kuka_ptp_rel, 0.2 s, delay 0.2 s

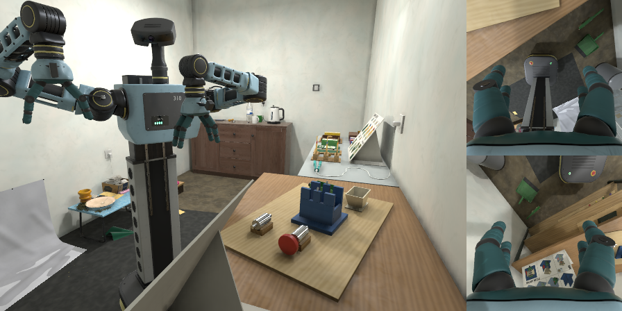R joints 28 108 5 117 -59 110 118, 330 -387 356, 0 0 -100, 0 100 0, 112, tips 19 -66 131, 19 66 131, -19 66 131, -19 -66 131. L joints 100 10 -79 93 -80 102 -5, 410 -41 263, 0 0 -100, 0 -100 0, 112, tips 19 66 131, 19 -66 131, -19 -66 131, -19 66 131. Torso joints 680. Base. Camera 1129 -454 416, -77 60 -24, 61 79 0

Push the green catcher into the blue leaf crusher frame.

R: PTP_REL {A1 -1.68, A2 0.34, A3 0.56, A4 -0.79, A5 -0.23, A6 -0.63, A7 -0.69}
L: PTP_REL {A1 -0.15, A2 -0.54, A3 -0.27, A4 -1.34, A5 -0.19, A6 -0.03, A7 -0.85}
SET_base({forward 24.3, left -5.4, turn_left 0.02})
